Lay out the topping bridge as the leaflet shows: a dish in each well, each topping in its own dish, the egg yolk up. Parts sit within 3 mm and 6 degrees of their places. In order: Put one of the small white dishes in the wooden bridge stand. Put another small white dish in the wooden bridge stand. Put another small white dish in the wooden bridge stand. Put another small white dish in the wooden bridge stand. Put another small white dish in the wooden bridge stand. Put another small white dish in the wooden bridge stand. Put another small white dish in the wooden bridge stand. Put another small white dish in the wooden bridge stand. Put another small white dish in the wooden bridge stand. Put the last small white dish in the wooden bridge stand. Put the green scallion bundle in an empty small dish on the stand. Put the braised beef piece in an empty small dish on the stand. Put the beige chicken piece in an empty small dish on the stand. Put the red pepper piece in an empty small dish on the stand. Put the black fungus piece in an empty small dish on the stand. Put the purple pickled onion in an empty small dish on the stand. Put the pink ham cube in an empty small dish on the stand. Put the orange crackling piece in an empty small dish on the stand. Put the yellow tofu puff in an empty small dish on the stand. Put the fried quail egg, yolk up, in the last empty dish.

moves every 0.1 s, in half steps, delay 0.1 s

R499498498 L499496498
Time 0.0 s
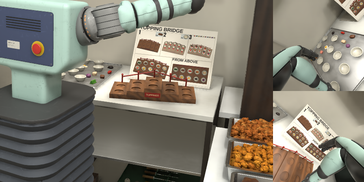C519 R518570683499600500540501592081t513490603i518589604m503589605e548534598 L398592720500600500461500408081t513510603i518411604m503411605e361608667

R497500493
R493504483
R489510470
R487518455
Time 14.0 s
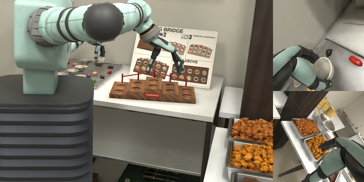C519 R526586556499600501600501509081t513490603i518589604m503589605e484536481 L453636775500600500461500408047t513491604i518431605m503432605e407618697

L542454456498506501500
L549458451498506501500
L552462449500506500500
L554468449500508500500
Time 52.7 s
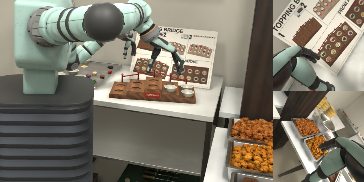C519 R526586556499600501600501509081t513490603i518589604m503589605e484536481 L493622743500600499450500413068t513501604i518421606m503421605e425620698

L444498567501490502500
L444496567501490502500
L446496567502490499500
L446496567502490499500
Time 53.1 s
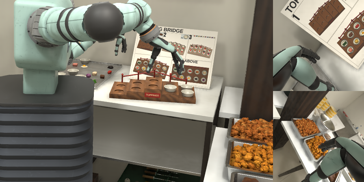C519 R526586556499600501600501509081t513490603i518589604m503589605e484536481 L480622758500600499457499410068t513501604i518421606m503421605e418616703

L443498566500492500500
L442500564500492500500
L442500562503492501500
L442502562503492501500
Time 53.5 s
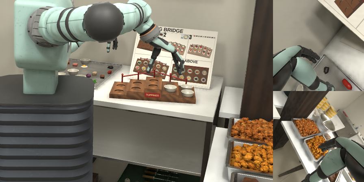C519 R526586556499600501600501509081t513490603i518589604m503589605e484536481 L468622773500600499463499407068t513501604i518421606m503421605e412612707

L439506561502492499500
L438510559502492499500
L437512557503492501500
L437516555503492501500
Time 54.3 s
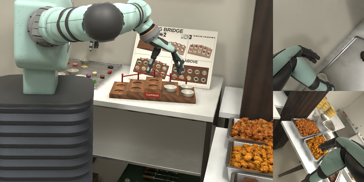C519 R526586556499600501600501509081t513490603i518589604m503589605e484536481 L441629800501600499473499404068t513501604i518421606m503421605e404603714

L450538535503494501500
L464544524
L481546512
L494546502
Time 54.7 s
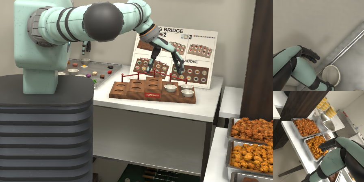C519 R526586556499600501600501509081t513490603i518589604m503589605e484536481 L430638809500600499477500403068t513501604i518421606m503421605e404600717

L499540498500498500500
L500532496
L500522496
L499514498
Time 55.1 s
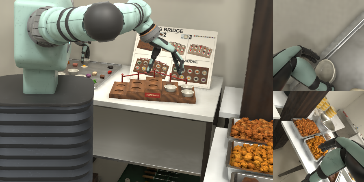C519 R526586556499600501600501509081t513490603i518589604m503589605e484536481 L429648810500600499478499403068t513501604i518421606m503421605e406601716

hold
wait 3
Lm501499501
Lt500495500i500504500m500505500
hold
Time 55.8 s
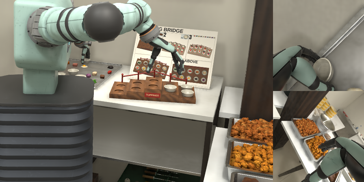C519 R526586556499600501600501509081t513490603i518589604m503589605e484536481 L429650810500600500478500403068t513501604i518421606m503421605e407601716

Lt500495500i500504500m500505500
Lt500495500i500504500m500505500
Lt500495500i500505500m500505500
Lt500495500m500505500
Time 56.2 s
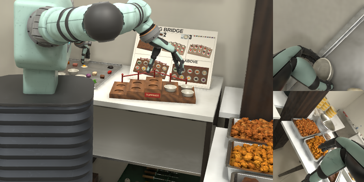C519 R526586556499600501600501509081t513490603i518589604m503589605e484536481 L429650810500600500478500403058t513496604i518424605m503426605e407601716

Lt500495500i500505500m500505500
Lt500496500i500505500m500505500
Lt500501500m500499500
Lt500498500i500501500m500501500
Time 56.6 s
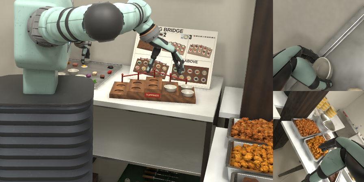C519 R526586556499600501600501509081t513490603i518589604m503589605e484536481 L429650810500600499478500403049t513492605i518430605m503431605e407601716

Lt500492500i500502500m500502500
Lt500487499i500505499m500504499
Li500506499
Lt500489499i500508499m500505499
Lm500506499
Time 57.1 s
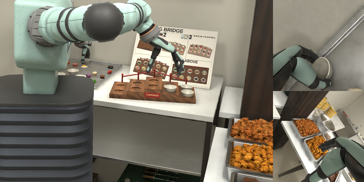C519 R526586556499600501600501509081t513490603i518589604m503589605e484536481 L429650810500600499478500403047t513490604i518430605m503431605e407601716

L498496496
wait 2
L499494498
hold
L499494498
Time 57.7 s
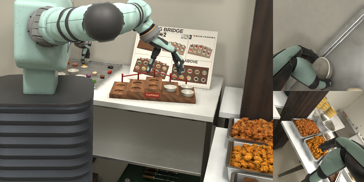C519 R526586556499600501600501509081t513490603i518589604m503589605e484536481 L429650809500600499478499403046t513490604i518431605m503431605e407601716

L499490498
L499482498
L499472498
L497464499
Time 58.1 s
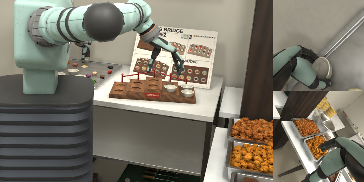C519 R526586556499600501600501509081t513490603i518589604m503589605e484536481 L430648810500600500478500403046t513490604i518431605m503431605e406601716

L499456498
L504450494
L518448481500502500500
L534450468500504500500
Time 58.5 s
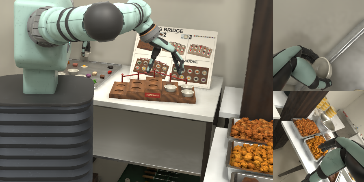C519 R526586556499600501600501509081t513490603i518589604m503589605e484536481 L430638809500600500477500403046t513490604i518431605m503431605e404600717

L547456458500506500500
L555460450500506500500
L557466445499506498500
L558470443499508498500
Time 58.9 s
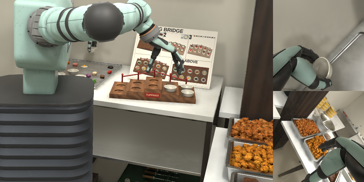C519 R526586556499600501600501509081t513490603i518589604m503589605e484536481 L441630799500600501474500404046t513490604i518431605m503432605e403603714

L556474442498508501500
L556476442497508499500
L555478440499508498500t501489499i499507500
L554480438500508500500e520520485
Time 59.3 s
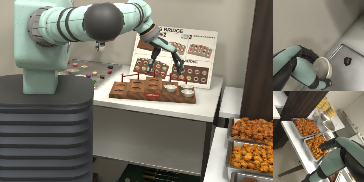C519 R526586556499600501600501509081t513490603i518589604m503589605e484536481 L454625787500600501468501405046t513490604i518431605m503432605e405607710

L555482435497508499500
L555484435497510499500
L552488434498510501500
L550490433498508501500
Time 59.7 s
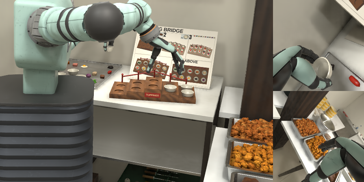C519 R526586556499600501600501509081t513490603i518589604m503589605e484536481 L466621773500600501462500407046t513490604i518431605m503432605e409612707

L549490431499508498500
L547492432499510498500
L546496430497512499500
L544498429498510501500
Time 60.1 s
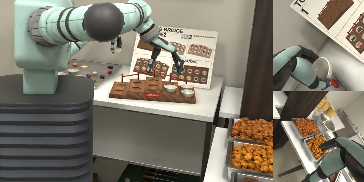C519 R526586556499600501600501509081t513490603i518589604m503589605e484536481 L477620758500600501456501410046t513490604i518431605m503432605e413615704

L544498429498510501500
L542496430497512499500
L541496428499512498500
L541498428500512500500
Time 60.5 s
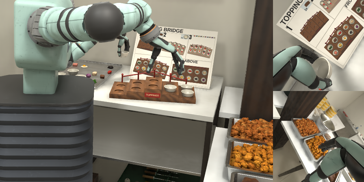C519 R526586556499600501600501509081t513490603i518589604m503589605e484536481 L487620742500600500449500414046t513490604i518431605m503432605e419619699

L542498430498512501500
L540498431498512501500
L540498431499512498500
L541498428499512498500
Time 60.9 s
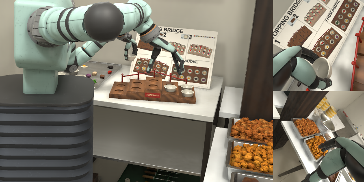C519 R526586556499600501600501509081t513490603i518589604m503589605e484536481 L497621726500600500441500419046t513490604i518432605m503432605e426622694

L541496428498512501500
L542498430498514501500
L542502430500514500500
L542504430499512498500e529504481
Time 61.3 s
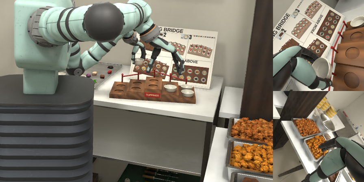C519 R526586556499600501600501509081t513490603i518589604m503589605e484536481 L507621710500600500433500425046t513490604i518432605m503432605e435625688

L543506432499512498500
L543508434500512500500
L543514434498512501500
L542520434497512499500
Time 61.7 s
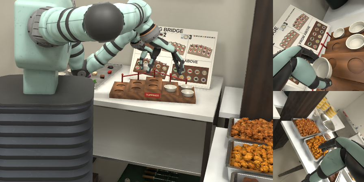C519 R526586556499600501600501509081t513490603i518589604m503589605e484536481 L517623695500600501427500432045t513490604i518432605m503432605e442626683

L534530447499510498500e506496504
L525538461499508498500
L511536480
L501532497
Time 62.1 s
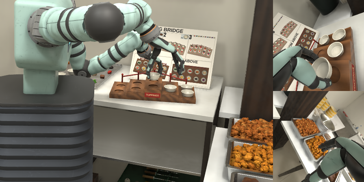C519 R526586556499600501600501509081t513490603i518589604m503589605e484536481 L524631684500600500422500437045t513490604i518432605m503432605e444625682

L496524502
L496514502t500489499m501504500
L496506502
L498500501
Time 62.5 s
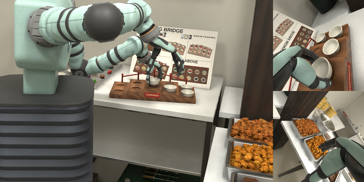C519 R526586556499600501600501509081t513490603i518589604m503589605e484536481 L524636684500600500422500437045t513490604i518432605m503432605e441625684

hold
hold
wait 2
L496498502
hold
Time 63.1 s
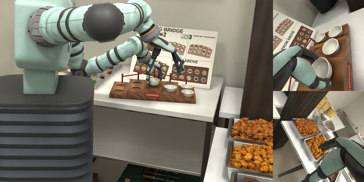C519 R526586556499600501600501509081t513490603i518589604m503589605e484536481 L524636684500600500422500437045t513490604i518432605m503432605e441625684

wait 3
L497498499
L497502499
L497504499
L497504499
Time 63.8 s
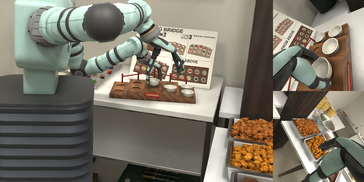C519 R526586556499600501600501509081t513490603i518589604m503589605e484536481 L524636684500600500422500437045t513490604i518432605m503432605e440625684

L498504501
L498504501
L498504501
hold
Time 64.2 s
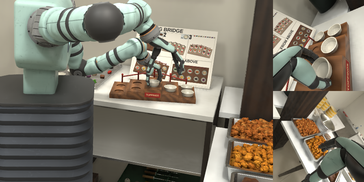C519 R526586556499600501600501509081t513490603i518589604m503589605e484536481 L524638684500600500422500437045t513490604i518432605m503432605e440625685

hold
hold
Lt500495500i499503500m500502500
Lt501500500i500501500m500501500
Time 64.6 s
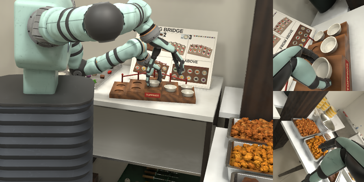C519 R526586556499600501600501509081t513490603i518589604m503589605e484536481 L524638684500600500422500437045t513490604i518432605m503432605e439625685

Lt500501500i500499500m500499500
Lt500501500i500498500m500498500
Lt500502500i500497500m500497500
Lt500503500i500497500m500497500
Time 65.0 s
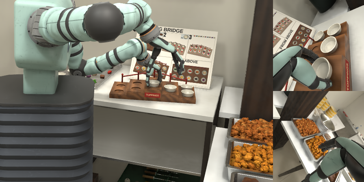C519 R526586556499600501600501509081t513490603i518589604m503589605e484536481 L524638684500600500422500437049t513492605i518430606m503430606e439625685

Lt500507500i500493500m500492500
hold
Lt499505500m500495500
hold
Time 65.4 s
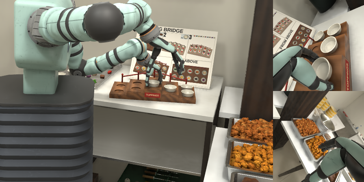C519 R526586556499600501600501509081t513490603i518589604m503589605e484536481 L524638684500600500422500437062t513498605i518423606m503423606e439625685

hold
hold
L497492499t500502500i500498500m500498500
L498484501
L497474503t500501500
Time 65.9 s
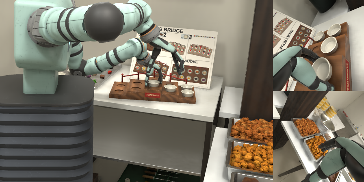C519 R526586556499600501600501509081t513490603i518589604m503589605e484536481 L524638684500600500422500437066t512500605i518422606m503421606e439625684

L494466507e513498499
L480464530500496500500
L463464557500492500500
L453472568500490500500
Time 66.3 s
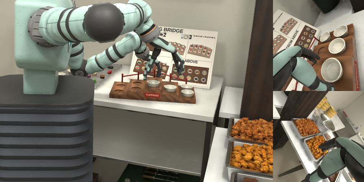C519 R526586556499600501600501509081t513490603i518589604m503589605e484536481 L521631689500600499424500435068t512501605i518421606m503420606e441625684

L449480569501490502500e467496525
L449484569501490502500
L447486568500488500500
L442490564500488500500
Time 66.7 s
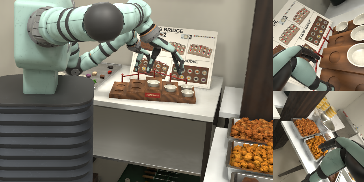C519 R526586556499600501600501509081t513490603i518589604m503589605e484536481 L510627704500600499429500430068t512501605i518421606m503420606e433624689

L442492562503490501500
L439494561503490501500
L436496560500488500500e442486518
L435496556500488500500
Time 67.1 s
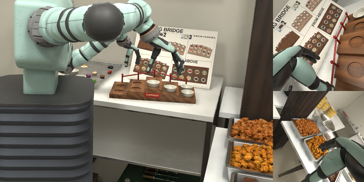C519 R526586556499600501600501509081t513490603i518589604m503589605e484536481 L497626718500600500435500424068t512501605i518421606m503420606e422623693

L433498552500488500500
L431498551501488502500
L430496549503488501500
L426496547502488499500
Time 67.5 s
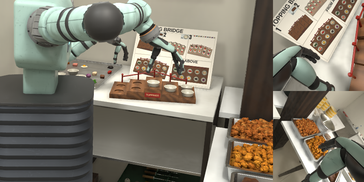C519 R526586556499600501600501509081t513490603i518589604m503589605e484536481 L482625730500600499442500418068t512501605i518421606m503420606e409620695

L424498546500488500500
L423498544501488502500
L421498540501488502500
L420498536500488500500
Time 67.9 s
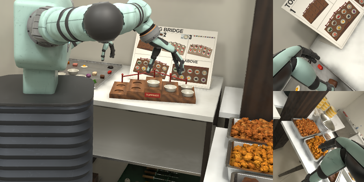C519 R526586556499600501600501509081t513490603i518589604m503589605e484536481 L465625740500600500450500413068t512501605i518421606m503420606e395616693

L421500534500488500500
L422504531500488500500
L419508530501488502500
L420512526503490501500
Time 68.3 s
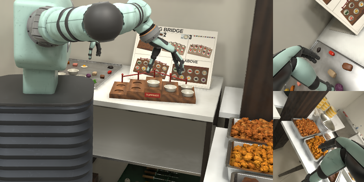C519 R526586556499600501600501509081t513490603i518589604m503589605e484536481 L447626748501600499458499409068t512501605i518421606m503420606e384612688

L420518521502490499500e467496458
L420526517500490500500
L426534514501490502500
L437540511501492502500
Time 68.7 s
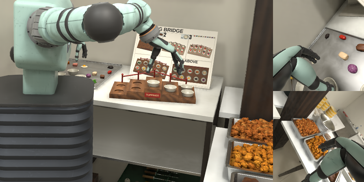C519 R526586556499600501600501509081t513490603i518589604m503589605e484536481 L429632753501600500465500406068t512501605i518421606m503420606e376611679

L453544507500492500500
L475546502e496502476
L494546501e493496488
L500540500
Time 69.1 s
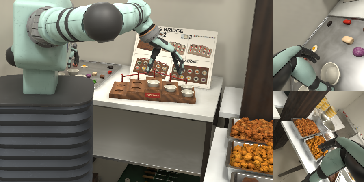C519 R526585556499600501600501509081t513490603i518589604m503589605e484536481 L421642754500600500469500405068t512501605i518421606m503420606e373611672

L500532500
L500522500e500500496
L499514498
hold
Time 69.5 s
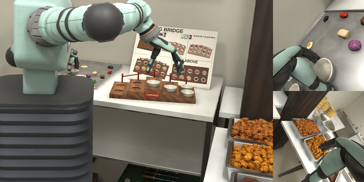C519 R526585556499600501600501509081t513490603i518589604m503589605e484536481 L421649754500600500469500405068t512501605i518421606m503420606e374611671

L500500500e495496504
hold
hold
hold
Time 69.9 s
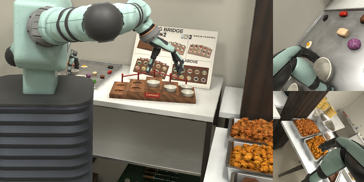C519 R526586556499600501600501509081t513490603i518589604m503589605e484536481 L421650754500600500469500405068t512501605i518421606m503420606e373610671

hold
hold
L502496499
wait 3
Lt500495500i500504500m500504500
hold
Lt500495500i500504500m500504500
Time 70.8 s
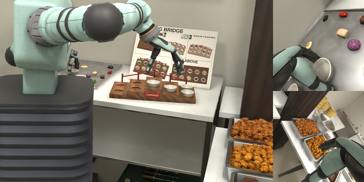C519 R526586556499600501600501509081t513490603i518589604m503589605e484536481 L421650754500600500469500405064t513499605i518423606m503422606e373610671

Lt500495500i500504500m500505500
Lt500495500i500504500m500505500
Lt500496500i500504500m500505500
Lt500496500i500504500m500505500
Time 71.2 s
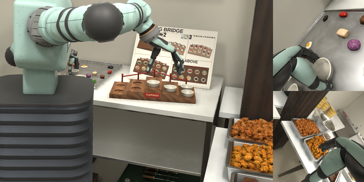C519 R526586556499600501600501509081t513490603i518589604m503589605e484536481 L421650754500600500469500405053t513493605i518428606m503428606e373610671

Lt500496500i500504500m500505500
Lt500501500i500499500m500505500
Lt500497500i500501500m500501499
Lt500492500i500503500m500501499
Lt500487499i500507499m500502499
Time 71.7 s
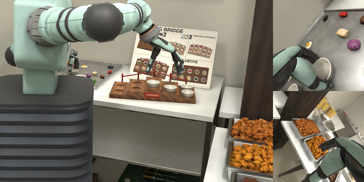C519 R526586556499600501600501509081t513490603i518589604m503589605e484536481 L421650754500600500469500405050t513493605i518429606m503432606e373611671

Lm501504499
Li500507499m501506499e516514491
Li500508500e543540479
Lt501489499e565552474
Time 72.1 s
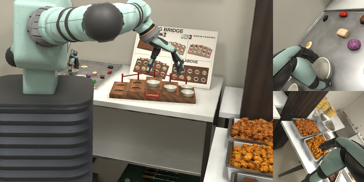C519 R526586556499600501600501509081t513490603i518589604m503589605e484536481 L421650754500600500469500405047t513490604i518430605m503431605e374612670

Li499507500e577552476
Le583548480
Le570536485
hold
